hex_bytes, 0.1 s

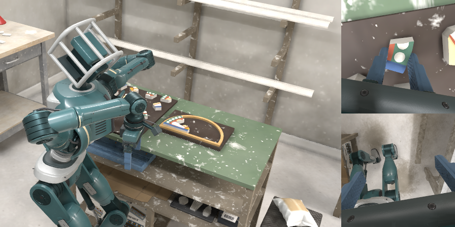R -62 828 1126, 0 100 0, -20 0 -98, 110. L -340 1103 1978, 0 100 0, 74 0 67, 32. Base. Camera 1965, 4 50 87, 100 -8 0

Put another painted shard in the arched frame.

8008008008008008000007A983D7557FE7FA837CDE800800800
